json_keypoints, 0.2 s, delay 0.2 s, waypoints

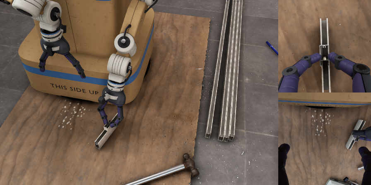R 345 28 270, 0 0 -100, 0 100 0, 126, tips 0 -74 146, 0 74 147. L 379 188 72, 38 -11 -92, -28 -96 0, 12, tips 0 14 146, 0 -14 146. Camera 999 456 961, -66 -16 -74, -23 97 -1
{"right": {"points": [344.9, 27.7, 389.5, 344.7, -45.5, 269.6, 344.8, 100.6, 269.4], "thumb": [0.0, -74.4, 146.1], "index": [0.0, 73.6, 146.7]}, "left": {"points": [333.0, 202.1, 182.1, 374.5, 173.2, 72.1, 383.5, 203.7, 72.1], "thumb": [0.0, 14.4, 145.8], "index": [0.0, -14.0, 146.4]}}

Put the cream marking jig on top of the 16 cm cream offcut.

{"right": {"points": [345.1, 27.4, 389.3, 345.1, -45.7, 269.3, 345.1, 100.4, 269.2]}, "left": {"points": [333.2, 202.1, 180.9, 376.3, 178.9, 70.9, 381.9, 198.0, 70.9], "thumb": [0.0, 1.4, 140.6], "index": [0.0, 4.1, 138.2]}}
